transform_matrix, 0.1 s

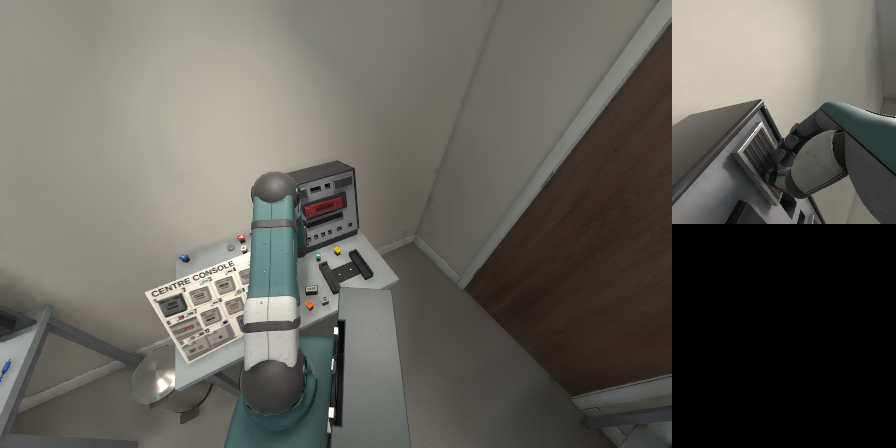R 150 -640 325, 4 -96 -28, 14 -27 95, 11, tips 15 32 124, 20 56 124, 4 61 125. Base. Head -86 45. Camera -57 94 902, 4 -71 -70, -100 -6 0
matrix: 0.989 0.139 0.042 0.150 0.079 -0.274 -0.959 -0.640 -0.122 0.952 -0.282 0.325; gripper: 0.011; thumb: 0.015 0.032 0.124; index: 0.020 0.056 0.124; middle: 0.004 0.061 0.125
base: 0.000 0.000 0.000
head: -1.509 0.777

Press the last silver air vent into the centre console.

matrix: 0.989 0.141 0.042 0.149 0.081 -0.277 -0.957 -0.638 -0.124 0.950 -0.285 0.325; gripper: 0.043; thumb: 0.015 0.017 0.124; index: 0.023 0.090 0.126; middle: 0.004 0.076 0.125
head: -1.507 0.777
